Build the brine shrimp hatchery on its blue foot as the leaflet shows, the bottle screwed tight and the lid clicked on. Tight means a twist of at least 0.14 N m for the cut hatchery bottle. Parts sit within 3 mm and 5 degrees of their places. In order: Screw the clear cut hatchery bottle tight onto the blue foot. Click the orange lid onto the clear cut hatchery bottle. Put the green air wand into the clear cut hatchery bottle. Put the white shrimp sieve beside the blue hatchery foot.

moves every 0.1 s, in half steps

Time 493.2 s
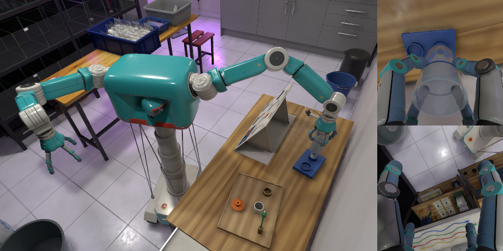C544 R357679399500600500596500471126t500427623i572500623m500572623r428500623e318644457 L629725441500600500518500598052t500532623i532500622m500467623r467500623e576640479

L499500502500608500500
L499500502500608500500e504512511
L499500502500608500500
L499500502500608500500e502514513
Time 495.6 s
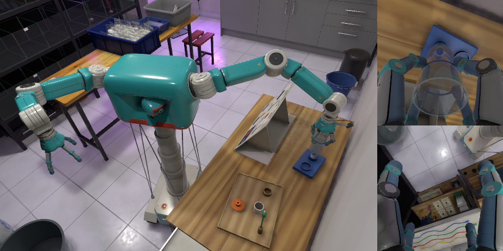C544 R357679399500600500596500471126t500427623i572500623m500572623r428500623e318644457 L629726441500600500545500411056t500535623i535500623m500465623r465500623e577648486

L500498503500468500500t500503500i503500500m500496500r496500500
L500498503500434500500t500510500i509500500m500491500r491500500
L500498500500402500500t500511500e499490492
L500498500500386500500t500508500
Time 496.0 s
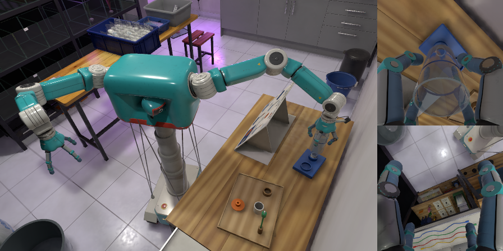C544 R357679399500600500596500471126t500427623i572500623m500572623r428500623e318643457 L629726441500600500581500441071t500543623i542500623m500459623r459500623e577646484

L502498501500384500500t500502500m500497500r497500500
L502498501500384500500e499490489
L500496500500384500500
L500496500500384500500
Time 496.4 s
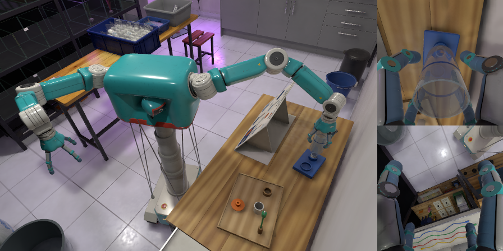C544 R357679399500600500596500471126t500427623i572500623m500572623r428500623e318644457 L629726441500600500597500524076t500545623i544500623m500456623r456500623e577644482

L500498500500384500500e498490487
L500498500500384500500
L500498500500386500500
L500498503500384500500e499490489
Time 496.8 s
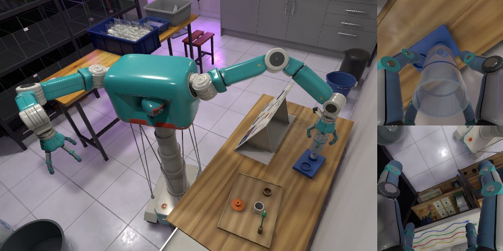C544 R357679399500600500596500471126t500427623i572500623m500572623r428500623e318644457 L629726441500600500545500589076t500545623i544500623m500456623r456500623e576641479

L500498503500384500500
L500496503500384500500
L500496500500392500500
L500498500500432500500e498498496
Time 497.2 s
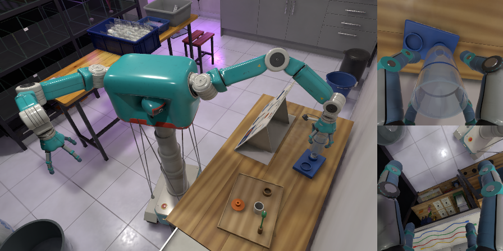C544 R357679399500600500596500471126t500427623i572500623m500572623r428500623e318643457 L629726441500600500462500593076t500545623i544500623m500456623r456500623e576638476

hold
hold
L502496501500500500500
L500496500t500496500i496500500m500504500r504500500
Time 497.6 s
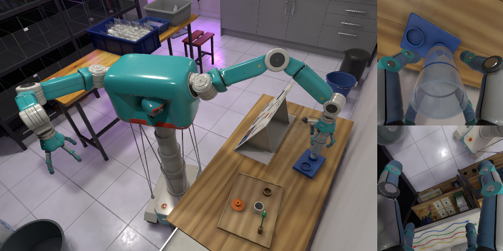C544 R357679399500600500596500471126t500427623i572500623m500572623r428500623e318644457 L629726441500600500453500588076t500545623i544500623m500456623r456500623e576639476

Lt500488500i488500500m500512500r512500500
L500496503500502500500t500488500
L500496503499504502500t500488500i488500500m500512500r512500500e498496496
L500498500499512502500t500497499i496500499m500505499r505500499e497496495
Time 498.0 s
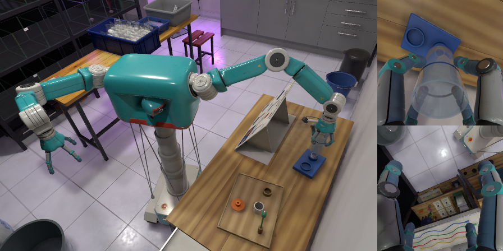C544 R357679399500600500596500471126t500427623i572500623m500572623r428500623e318644457 L629726441500600500454500589055t500533623i534500623m500465623r466500623e576638476

L500498500500548500500t500491497i485500496m500516495r515500495
L500498500500584500500t500482493i472500489m500529488r528500488
L499498502500600500500t500477490i466500484m500535483r534500483
L499496502498604499500m500534484
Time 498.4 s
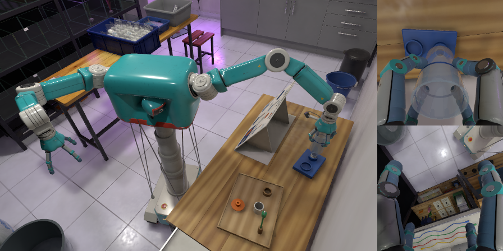C544 R357679399500600500596500471126t500427623i572500623m500572623r428500623e318644457 L629726441500600500505500600052t500532622i532500622m500467623r467500622e576639476

L499496502498606499500i468500485r533500484e504508514
L499496502500604500500
L500494500500604500500e504512514
L500494500500604500500
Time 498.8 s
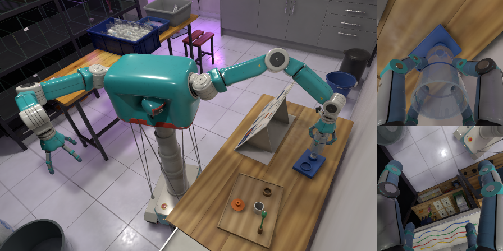C544 R357679399500600500596500471126t500427623i572500623m500572623r428500623e318643457 L629726441500600500574500567052t500532622i532500622m500467623r467500622e576641479

R499498502 L499494502500604500500
L499494502500604500500e503514515
L499494502500604500500
L500494500497604500500
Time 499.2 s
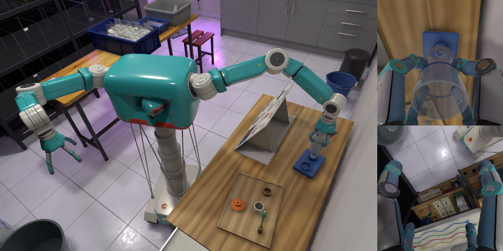C544 R357679399500600500596500471126t500427623i572500623m500572623r428500623e318644457 L629727441500600501600500496052t500532622i532500622m500467623r467500622e577644481

L499494502498604499500
L499494502500604500500e500512516
L499494502500606500500
L500494500499598502500
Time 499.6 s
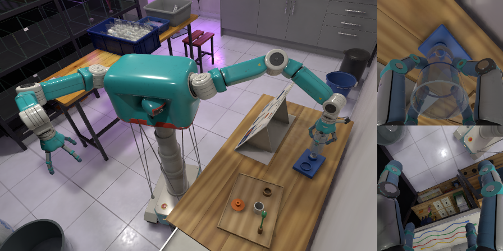C544 R357679399500600500596500471126t500427623i572500623m500572623r428500623e318644457 L629727441500600500568500426052t500532622i532500622m500467622r467500622e577646484

L500494500500560500500
L500494500500522500500
hold
hold
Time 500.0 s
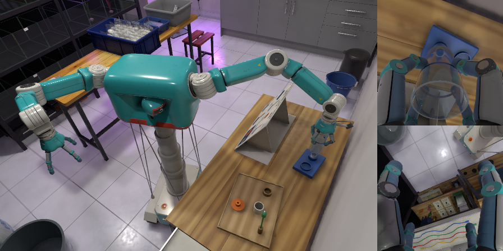C544 R357679399500600500596500471126t500427623i572500623m500572623r428500623e318644457 L629727441500600500545500411052t500532622i532500622m500467623r467500622e577647484

hold
hold
L500492500
hold
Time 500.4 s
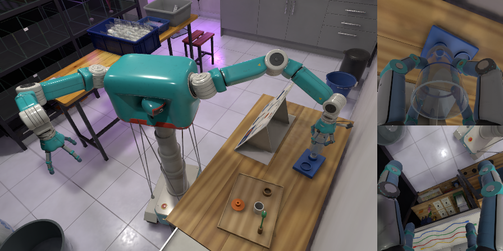C544 R357679399500600500596500471126t500427623i572500623m500572623r428500623e318644457 L629727441500600500545500411052t500532622i532500622m500467623r467500622e577647484

hold
Lt500483494i473500489m500528489r527500489
L497494500t500493498i489500497m500511497r511500497
L497494500500498500500t500501500i501500500m500499500r499500500
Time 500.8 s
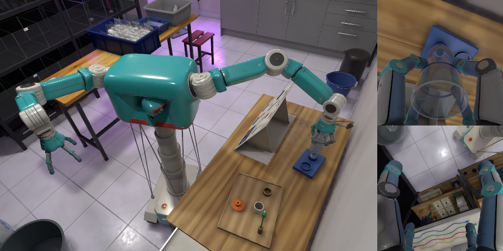C544 R357679399500600500596500471126t500427623i572500623m500572623r428500623e318644457 L629727441500600500545500411052t500532622i533500622m500466623r467500622e577647484

L499494502500494500500t500502500i502500500m500498500r498500500
L499494502500486500500t500503500i502500500m500497500r497500500
L499494502500470500500t500503500i503500500m500497500r496500500e500502503
L499496502500434500500t500509500i510500500m500491500r491500500
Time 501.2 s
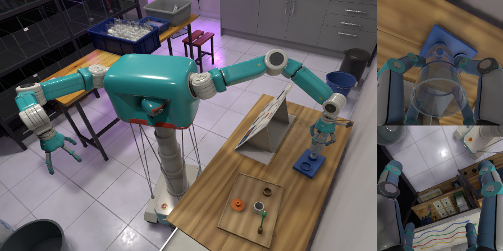C544 R357679399500600500596500471126t500427623i572500623m500572623r428500623e318644457 L629726441500600500556500417059t500535622i536500623m500463623r464500623e577646484

L500496503500402500500i511500500m500492500
L500496503500386500500t500507500i508500500
L499496502500384500500i503500500e499490492
L500496500500384500500t500502500
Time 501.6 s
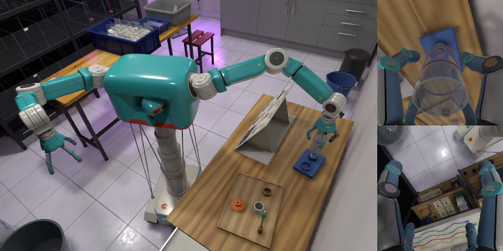C544 R357679399500600500596500471126t500427623i572500623m500572623r428500623e318644457 L629726441500600500598500482075t500544622i545500623m500456623r457500623e577644482

L502496501500384500500t500501500i499500500
L502498501500382500500t500500501r499500501e496488489
L500498500500384500500t500500501
L499498502500384500500
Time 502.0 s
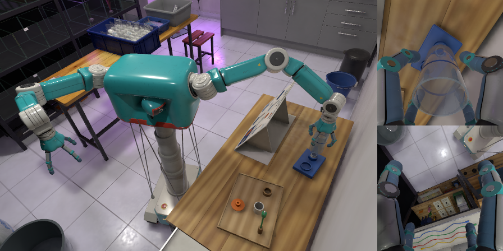C544 R357679399500600500596500471126t500427623i572500623m500572623r428500623e318644457 L629726441500600500577500564076t500545623i545500623m500455623r455500623e576641479

L500496503500384500500e498490490
L500496503500384500500
L500498500500384500500
L500498500500382500500
